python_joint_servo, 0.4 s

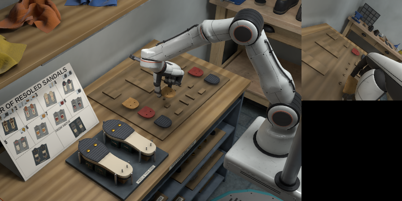R joints -14 27 102 -62 79 104, 604 0 914, 1 0 -100, -2 -100 0, 36, tips 21 27 177, 22 106 178, 9 64 89, -14 61 79, -31 59 72. Torso joints 516. Base. Camera -233 1222 2130, 45 -60 -66, -79 -61 2
arm.servo_j([-0.251, 0.470, 1.786, -1.080, 1.385, 1.820])
arm.gripper.move(0.036)
arm.move_thumb(0.021, 0.027, 0.177)
arm.move_index(0.022, 0.106, 0.178)
arm.move_middle(0.009, 0.064, 0.089)
arm.move_ring(-0.014, 0.061, 0.079)
arm.move_little(-0.031, 0.059, 0.072)
torso.move(0.516)
base.move(0.000, 0.000, 0.000)

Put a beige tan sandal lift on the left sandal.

arm.servo_j([-0.435, 0.446, 1.786, -1.038, 1.517, 1.868])
arm.gripper.move(0.021)
arm.move_thumb(0.023, 0.049, 0.173)
arm.move_index(0.024, 0.085, 0.174)
arm.move_middle(0.009, 0.063, 0.090)
arm.move_ring(-0.014, 0.062, 0.079)
arm.move_little(-0.030, 0.059, 0.073)
